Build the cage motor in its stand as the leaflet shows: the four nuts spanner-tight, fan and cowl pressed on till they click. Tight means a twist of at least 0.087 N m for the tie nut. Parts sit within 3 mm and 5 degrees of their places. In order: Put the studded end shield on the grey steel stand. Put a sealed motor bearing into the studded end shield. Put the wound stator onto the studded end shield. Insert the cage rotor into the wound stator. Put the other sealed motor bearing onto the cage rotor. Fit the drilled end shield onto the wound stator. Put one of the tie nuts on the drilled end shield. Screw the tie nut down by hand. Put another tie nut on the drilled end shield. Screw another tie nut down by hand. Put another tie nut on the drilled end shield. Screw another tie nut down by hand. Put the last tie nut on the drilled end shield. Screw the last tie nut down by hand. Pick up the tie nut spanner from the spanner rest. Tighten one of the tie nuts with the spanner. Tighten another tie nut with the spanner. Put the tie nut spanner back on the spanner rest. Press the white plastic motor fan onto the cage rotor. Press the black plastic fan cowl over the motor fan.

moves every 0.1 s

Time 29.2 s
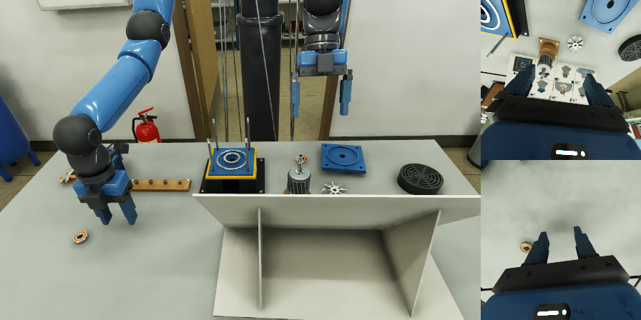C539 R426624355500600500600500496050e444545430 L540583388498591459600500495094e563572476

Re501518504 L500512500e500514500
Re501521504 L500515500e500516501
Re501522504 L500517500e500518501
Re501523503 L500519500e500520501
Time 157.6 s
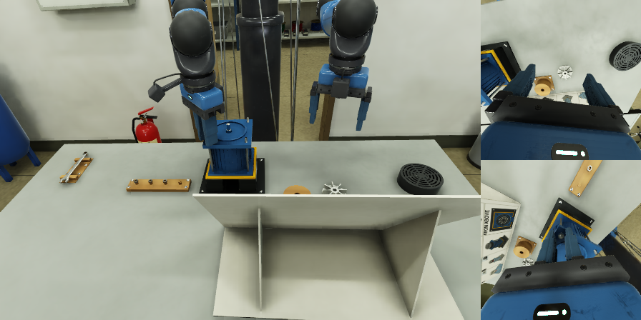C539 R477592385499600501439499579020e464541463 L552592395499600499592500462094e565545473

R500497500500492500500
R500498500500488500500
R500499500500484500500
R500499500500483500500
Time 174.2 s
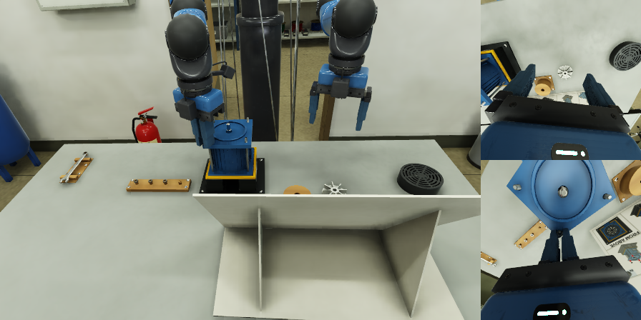C539 R476593383500600499581499441011e464541462 L552592395499600499592500462094e565545473

R499499502500525500500
R498499502500525500497
R498499501500525500509
R499499501500525500500
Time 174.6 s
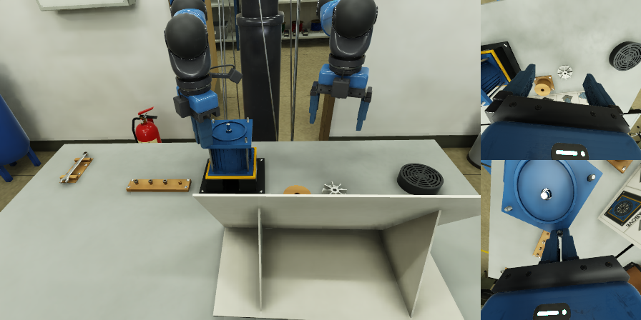C539 R476593384500600499553499415011e464541463 L552592395499600499592500462094e565545473

R499499502500525500500
R499499502500526500500
R500499502500526500497
R500499502500525500500
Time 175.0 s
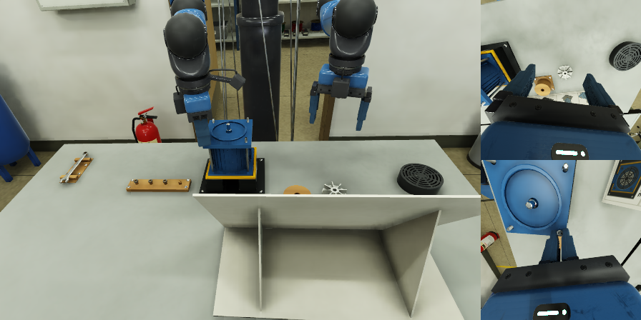C539 R475593385500600500516500401010e464541463 L552592395499600499592500462094e565545473

R501499502500525500500
R501500502500525500509
R501500502500525500500
R501500502499525500500
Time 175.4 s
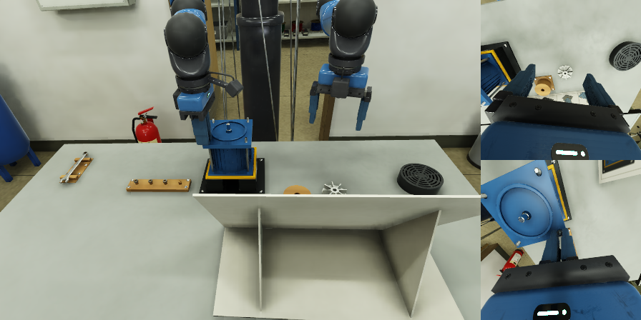C539 R475593385500600500477500403009e464542464 L552592395499600499592500462094e565545473

R501500501499525500497
R501500501500525500500
R501500501500526500500
R501500502500525500509
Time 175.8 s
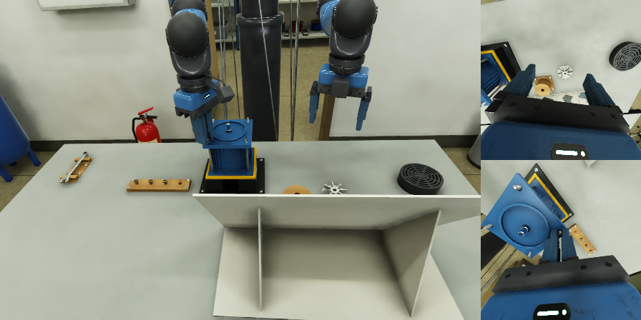C539 R475593386499600499441499419010e464542465 L552592395499600499592500462094e565545473

R501500501500520500500
R501500501500514499500
R501501501500507499500
R501500501500502500497
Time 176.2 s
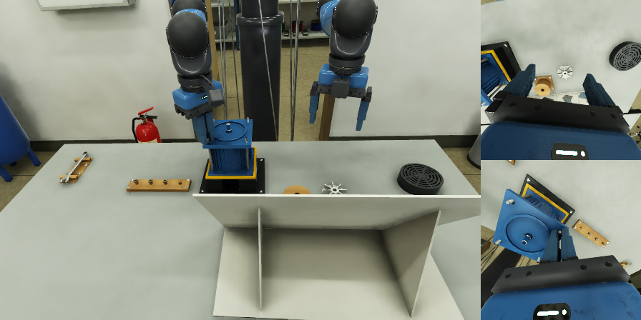C539 R476593387500600499425499434009e464542465 L552592395499600499592500462094e565545473

hold
hold
R501500500500500500509
hold
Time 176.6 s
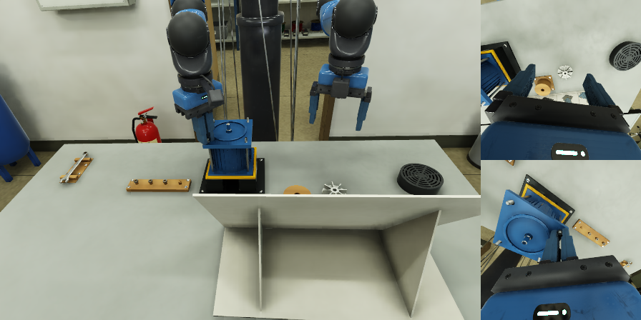C539 R476593387499600499425499434009e464542466 L552592395499600499592500462094e565545473

hold
hold
hold
hold
R500500501500499500515
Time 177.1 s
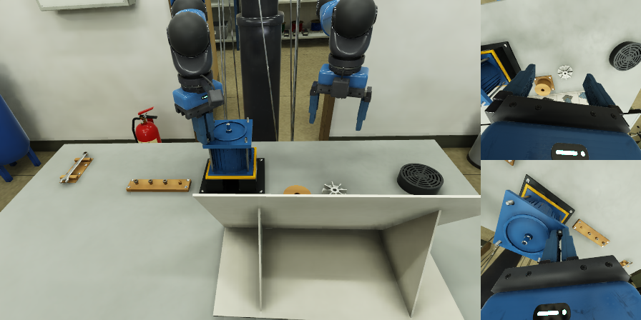C539 R476593387499600499424499435010e464542466 L552592395499600499592500462094e565545473

R500500501500499500505
R502501502501500499497
hold
hold
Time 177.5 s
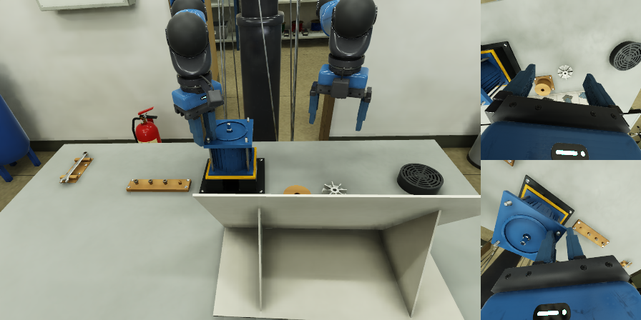C539 R476593386500600499424499434021e464542465 L552592395499600499592500462094e565545473

hold
hold
R500500501500499500497
hold
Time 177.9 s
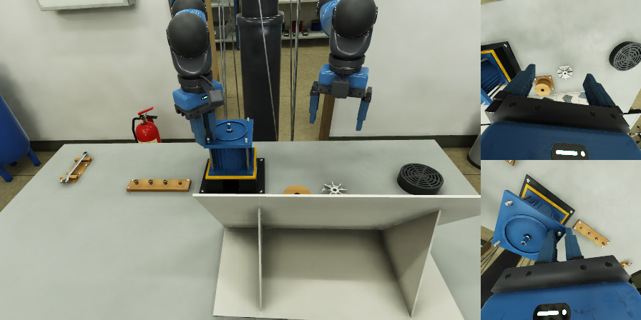C539 R476594387499600499425499434020e464542466 L552592395499600499592500462094e565545473

hold
R500499501500500500497
R500499500
R500499499
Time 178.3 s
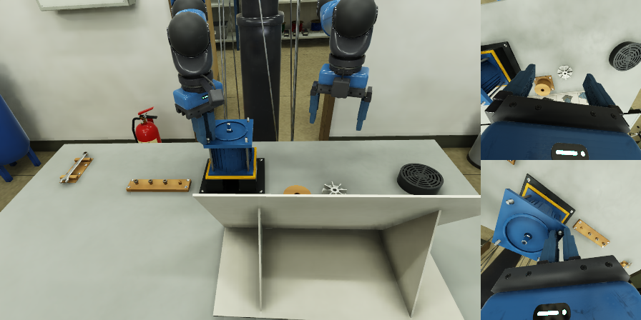C539 R476594387499600499425499434014e464542466 L552592395499600499592500462094e565545473

R499498498
R499496498500499500500
R500494499500498500500
R500495500500494500500
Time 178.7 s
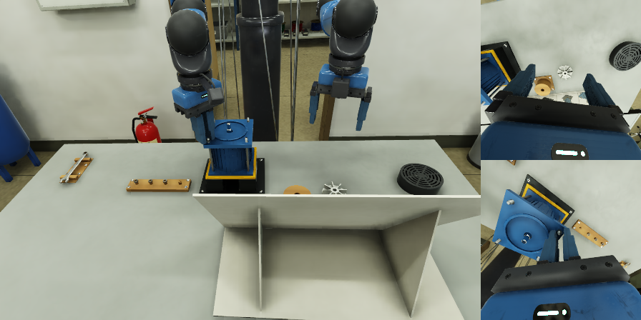C539 R476592386500600500426499433014e464542465 L552592395499600499592500462094e565545473

R499497500500490500500
R499499499500486500500
R499500498500480500500
R499500498500476500500
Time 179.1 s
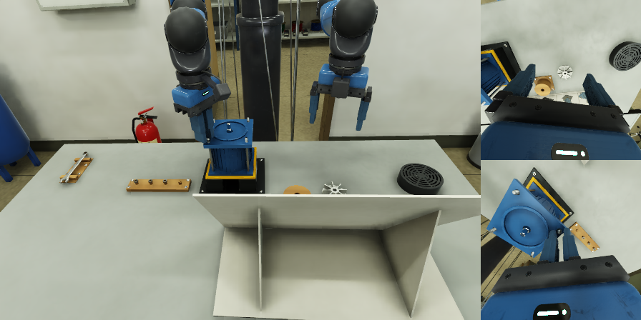C539 R475592386500600500443499418014e464542464 L552592395499600499592500462094e565545473

R500500498500475500500
R500500499500475500500
R500499499500475500500
R499499499500475500500
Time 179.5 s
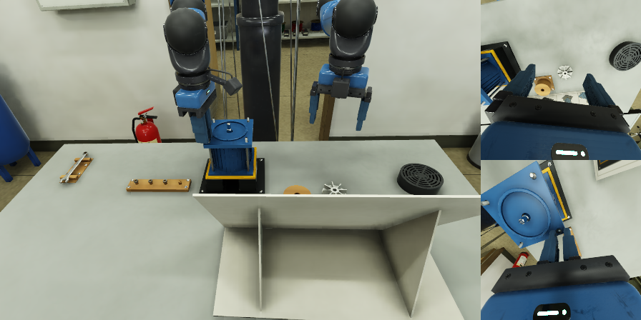C539 R475592385500600500474500404014e464542464 L552592395499600499592500462094e565545473

R499500498500475500500
R500500498500475500500
R501500498500475500500
R501500498500475500500
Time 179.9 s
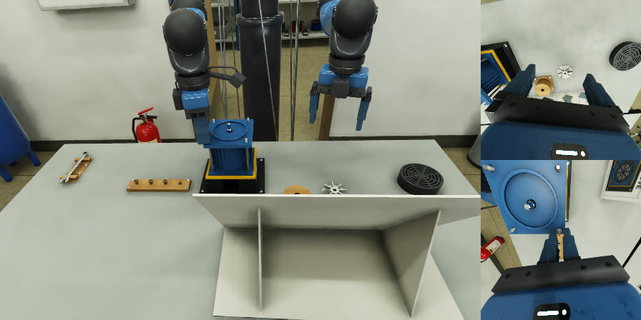C539 R475592384500600500517500401014e464541463 L552592395499600499592500462094e565545473

R501500498500476500500
R500500499500481500500
R500500500500491500500
hold
